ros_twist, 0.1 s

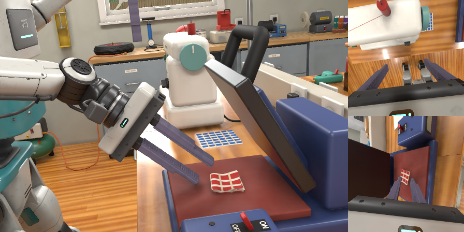R 513 -413 84, 75 -13 -65, -64 11 -76, 31. L 432 88 287, 0 0 -100, 0 -100 0, 128. Camera 433 -945 348, 8 95 -29, 99 -11 -9

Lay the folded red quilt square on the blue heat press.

right_twist: {linear: {x: -0.162, y: 0.030, z: 0.123}, angular: {x: 0.08, y: 0.44, z: -0.01}}
right_gripper: {position: 0.048}
left_twist: {linear: {x: 0.000, y: 0.000, z: 0.000}, angular: {x: 0.00, y: 0.00, z: 0.00}}
left_gripper: {position: 0.128}
